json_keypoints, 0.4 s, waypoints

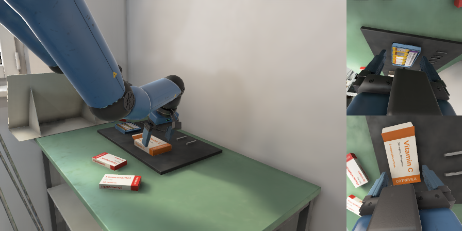R 551 104 57, 0 38 -93, 100 0 0, 94. L 580 411 56, -2 -37 -93, 100 -5 0, 94. Base. Camera 27 -622 405, 61 74 -28, 77 -63 2
{"right": {"points": [551.2, 58.6, 167.9, 494.2, 104.0, 56.9, 608.2, 103.8, 56.7]}, "left": {"points": [581.9, 456.0, 167.7, 636.5, 408.2, 56.4, 522.7, 414.0, 56.4]}, "base": [0.0, 0.0, 0.000]}

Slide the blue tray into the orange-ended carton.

{"right": {"points": [551.8, 62.4, 144.3, 494.9, 107.9, 33.2, 608.9, 107.6, 33.1]}, "left": {"points": [583.9, 451.5, 143.7, 638.8, 403.9, 32.5, 524.9, 409.7, 32.2]}, "base": [0.0, 0.1, 0.000]}
